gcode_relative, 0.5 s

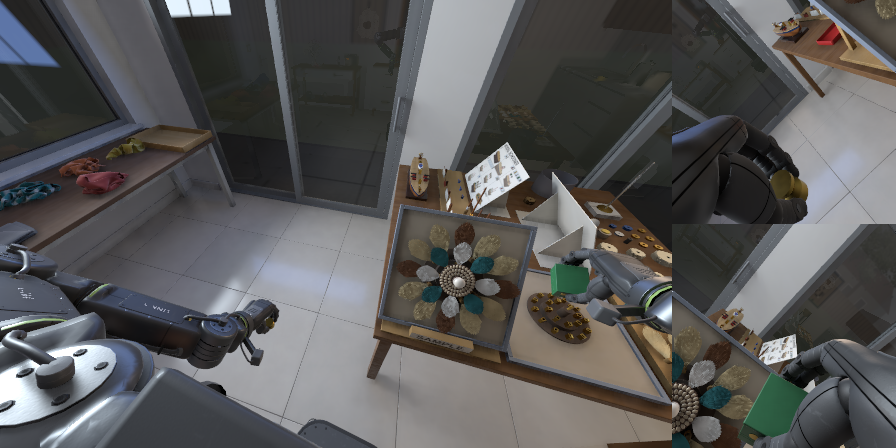R 472 -281 1265, 34 1 -94, 94 0 34, 45, tips 12 11 105, 20 69 106, 5 69 105, -8 36 47, -18 36 42. L 301 281 998, 9 0 -100, -100 0 -9, 14, tips 12 -23 104, 19 -51 105, 5 -50 104, -9 -36 47, -18 -35 43. Base. Camera 129 25 1607, 67 26 -69, 35 -94 0

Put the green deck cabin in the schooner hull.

T1 G91 G1 X0.1 Y0.3 Z0.0 A0.0 B0.0 C0.0 S30.5
T2 G91 G1 X0.1 Y0.3 Z-0.1 A0.0 B0.0 C0.0 S0.3
T2 M100 (thumb) 0.2 2.3 0.9
T2 M100 (index) 0.7 -1.3 1.0
T2 M100 (middle) 0.6 -0.9 1.0
M100 (base) 6.7 79.3 -9.3
